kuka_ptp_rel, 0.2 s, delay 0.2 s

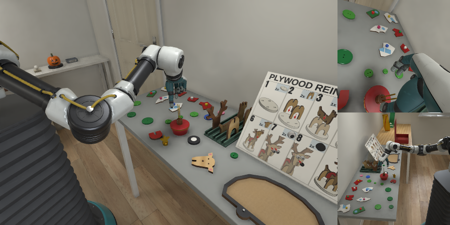R joints 18 57 97 70 -75 -16, 485 -456 931, -3 2 -100, 92 40 -2, 68, tips 15 5 124, 24 88 125, 6 89 125, -10 40 66, -22 39 59. Torso joints 336. Base. Camera -139 -858 1297, 72 49 -50, 53 -85 -8

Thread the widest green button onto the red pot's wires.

PTP_REL {A1 -1.24, A2 -9.21, A3 3.30, A4 -14.22, A5 -2.11, A6 7.61}
GRIP(69.0)
